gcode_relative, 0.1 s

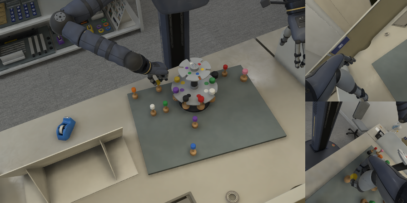R 356 -193 87, 0 1 -100, -38 93 1, 6, tips 15 31 124, 16 60 125, 6 44 71, -10 40 63, -21 39 57. L 570 250 302, 0 0 -100, -100 0 0, 96, tips 15 12 123, 21 -106 124, 4 -106 125, -13 -107 122, -28 -104 102. Camera 1249 -313 1045, -63 6 -77, 21 97 -10

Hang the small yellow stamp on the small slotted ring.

T1 G91 G1 X15.0 Y2.6 Z16.1 A0.0 B0.0 C0.0 S0.0
T1 M100 (ring) 0.0 0.0 -1.4
